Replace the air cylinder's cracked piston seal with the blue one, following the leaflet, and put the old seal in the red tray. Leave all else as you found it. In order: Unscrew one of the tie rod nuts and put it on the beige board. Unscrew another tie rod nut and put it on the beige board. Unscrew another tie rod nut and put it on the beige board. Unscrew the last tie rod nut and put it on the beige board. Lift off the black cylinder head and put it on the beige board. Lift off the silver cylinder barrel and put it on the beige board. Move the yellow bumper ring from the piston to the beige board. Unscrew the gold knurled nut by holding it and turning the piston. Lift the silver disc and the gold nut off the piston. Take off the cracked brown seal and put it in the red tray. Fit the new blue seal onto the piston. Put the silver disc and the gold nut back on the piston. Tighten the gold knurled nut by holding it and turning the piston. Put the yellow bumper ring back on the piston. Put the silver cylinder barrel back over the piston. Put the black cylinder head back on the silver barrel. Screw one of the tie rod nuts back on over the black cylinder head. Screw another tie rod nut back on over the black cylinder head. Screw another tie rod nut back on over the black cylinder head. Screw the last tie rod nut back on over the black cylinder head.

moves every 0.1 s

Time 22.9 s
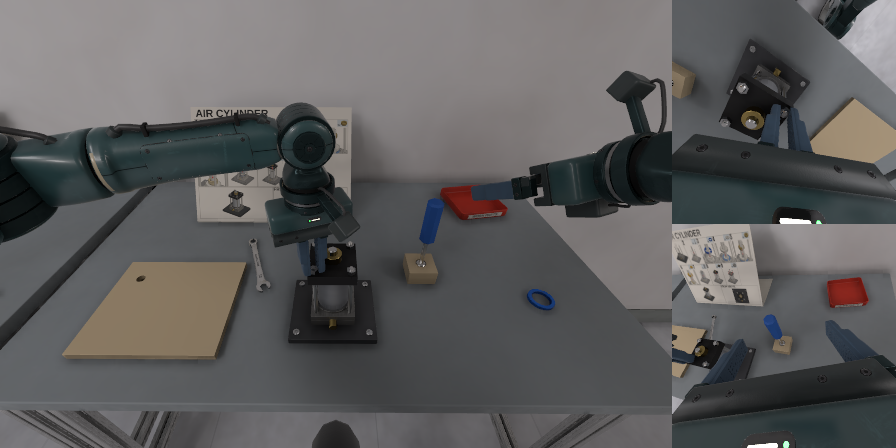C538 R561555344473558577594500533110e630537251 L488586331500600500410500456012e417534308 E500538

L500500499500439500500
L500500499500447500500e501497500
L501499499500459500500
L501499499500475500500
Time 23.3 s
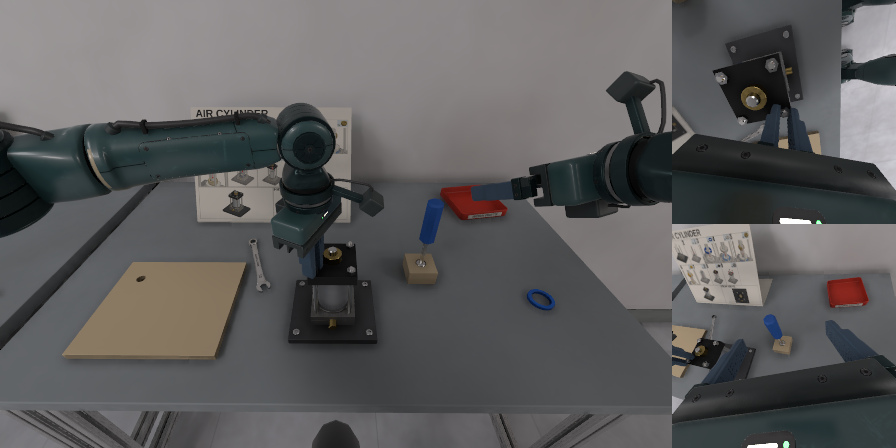C538 R561555344473558577594500533110e630537251 L488586331500600500459500409012e417533308 E500538

L502499499500488500514
L502499499500496500508
hold
hold
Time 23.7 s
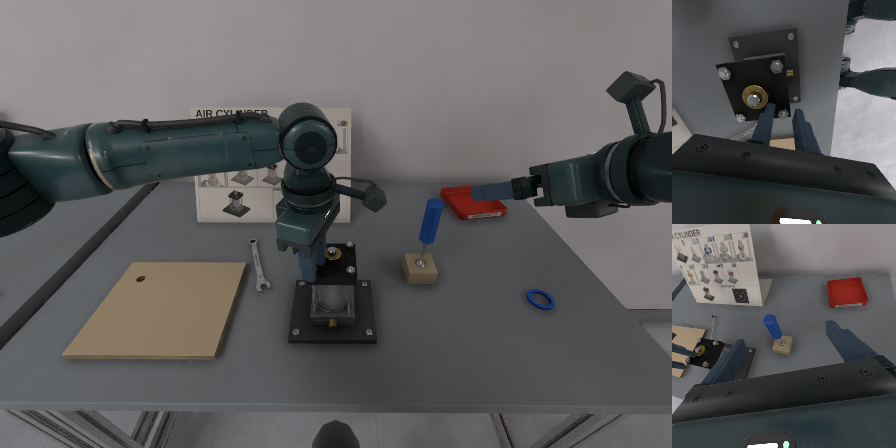C538 R561555344473558577594500533110e629537251 L489586331500600500465500406026e417533308 E500538

hold
hold
hold
hold
L499500500500504500500
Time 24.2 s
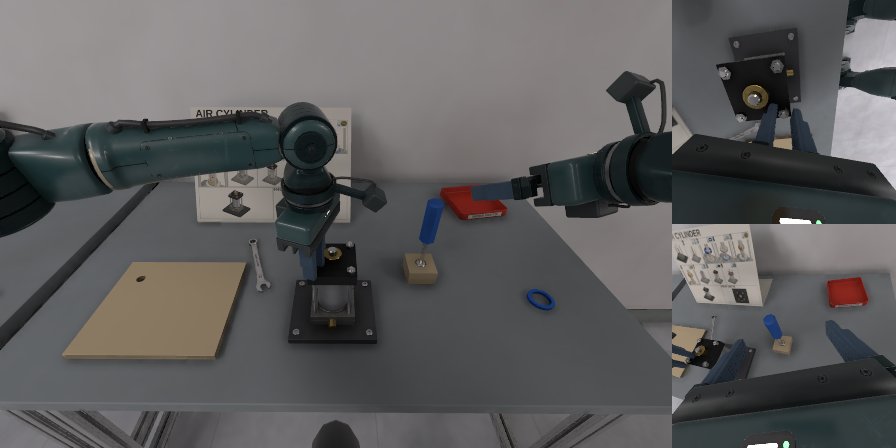C538 R561555344473558577594500533110e629537251 L489586331500600500464500407020e417533308 E500538

L499500500500525500500
L499500500500548500500e500500500
L500501500500560500500
L500500501500562500500
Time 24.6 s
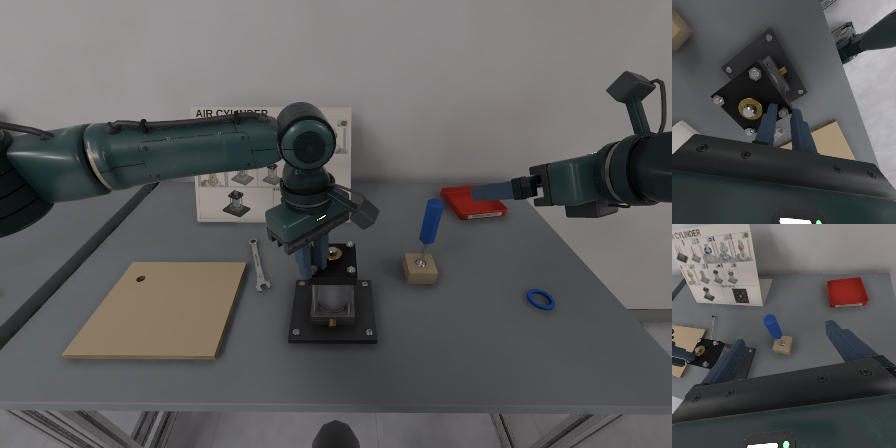C538 R561555344473558577594500533110e629537251 L488586331500600501420500440020e417533308 E500538

L500500501499563500500
L500500501499563500500e500501500
L500500500500563500500
L500500500501562500500
